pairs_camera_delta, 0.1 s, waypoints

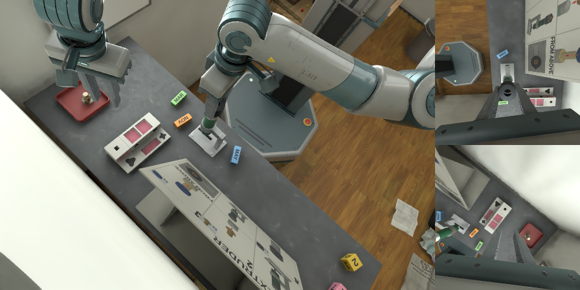R -249 -106 609, -18 36 92, -96 -28 -8, 34. L -4 -94 658, -18 36 92, -57 72 -39, 42. Camera 1543, 18 -36 -92

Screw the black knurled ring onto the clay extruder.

R: position x=+0 y=+0 z=+0 rotation rx=-0.1 ry=-0.1 rz=+0.5 | L: position x=-1 y=+0 z=+3 grip=-10
